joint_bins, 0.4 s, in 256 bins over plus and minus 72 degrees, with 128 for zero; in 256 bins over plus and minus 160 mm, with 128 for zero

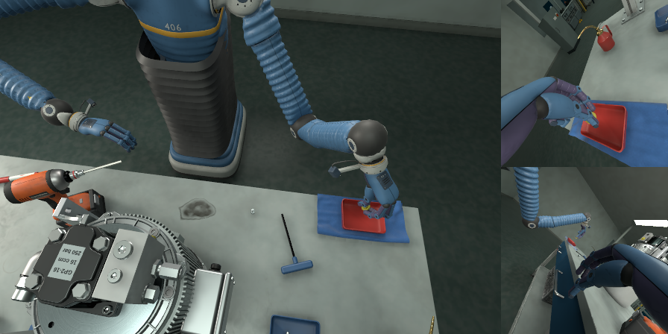R joints 102 67 -117 133 6 9 63, 510 -100 42, 13 60 -79, 17 77 61, 30, tips 15 19 144, 23 64 142, 6 64 142, -10 65 137. L joints 36 30 24 111 5 -106 18, 655 682 107, 5 5 -100, -71 -70 -7, 14, tips 14 -26 144, 24 -53 141, 6 -58 142, -9 -32 65. Torso joints 204. Camera 955 380 837, -46 -5 -88, -13 99 1

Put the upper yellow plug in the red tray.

128 128 128 128 128 128 128 65 128 128 128 128 128 128 128 128 128 128 128 128 124 127 131 124 129 132 127 23 128 128 128 128 128 128 128 128 128 128 128 128 128
